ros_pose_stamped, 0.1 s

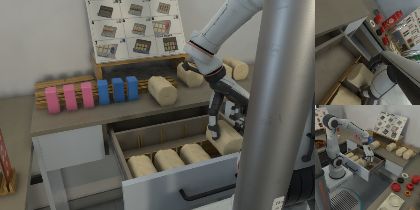R 374 -109 122, -26 18 -95, 0 -98 -18, 59, tips 21 26 176, 34 106 178, 9 106 178, -14 59 83, -31 58 75. Base. Camera -231 335 583, 85 -30 -44, -34 -94 -1
pose: {position: {x: 0.3737, y: -0.1095, z: 0.1216}, orientation: {x: -0.987, y: -0.012, z: 0.128, w: 0.092}}
gripper: {position: 0.0592}
thumb: {thumb_x: 0.0211, thumb_y: 0.0259, thumb_z: 0.1763}
index: {index_x: 0.0339, index_y: 0.1064, index_z: 0.1782}
middle: {middle_x: 0.0086, middle_y: 0.1064, middle_z: 0.1782}
ring: {ring_x: -0.0144, ring_y: 0.0594, ring_z: 0.0825}
little: {little_x: -0.0308, little_y: 0.0581, little_z: 0.0752}
base: {forward: 0.0000, left: 0.0000, turn_left: 0.000}

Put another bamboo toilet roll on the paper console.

pose: {position: {x: 0.3821, y: -0.1095, z: 0.1547}, orientation: {x: -0.987, y: -0.013, z: 0.131, w: 0.093}}
gripper: {position: 0.0437}
thumb: {thumb_x: 0.0212, thumb_y: 0.0313, thumb_z: 0.1760}
index: {index_x: 0.0329, index_y: 0.1024, index_z: 0.1772}
middle: {middle_x: 0.0089, middle_y: 0.1041, middle_z: 0.1774}
ring: {ring_x: -0.0148, ring_y: 0.0600, ring_z: 0.0828}
little: {little_x: -0.0302, little_y: 0.0579, little_z: 0.0759}
base: {forward: -0.0002, left: 0.0000, turn_left: 0.000}
